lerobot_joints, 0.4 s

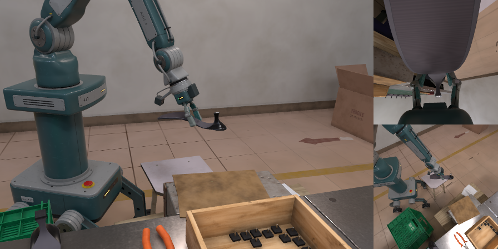R joints 13 39 114 14 -1 -16, 553 -119 787, 45 -10 -89, 18 98 -2, 40. Base. Camera 690 -955 1115, -18 91 -37, 98 20 2
{"j1.pos": 12.6, "j2.pos": 38.8, "j3.pos": 114.4, "j4.pos": 13.6, "j5.pos": -0.8, "j6.pos": -16.2, "grip.pos": 57, "forward.pos": 0.0, "left.pos": 0.0, "turn_left.pos": 0.0}

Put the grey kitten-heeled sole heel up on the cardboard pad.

{"j1.pos": 19.9, "j2.pos": 39.3, "j3.pos": 104.8, "j4.pos": 17.6, "j5.pos": 9.1, "j6.pos": -26.1, "grip.pos": 44, "forward.pos": 0.0, "left.pos": -0.3, "turn_left.pos": 0.0}
